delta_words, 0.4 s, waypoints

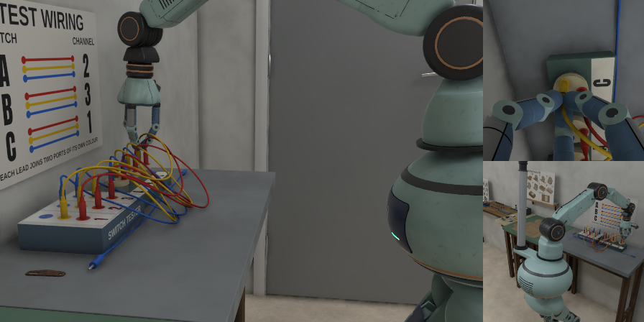R -234 206 1114, -6 100 1, 73 5 -69, 0, tips 0 -10 148, 6 4 148, -5 3 148. Base. Camera 308, 0 22 98, 100 0 0

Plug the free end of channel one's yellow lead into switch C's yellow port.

R down 9 away 1 tipaway 0 open 11t500492499i509504499m490505499 B500500500
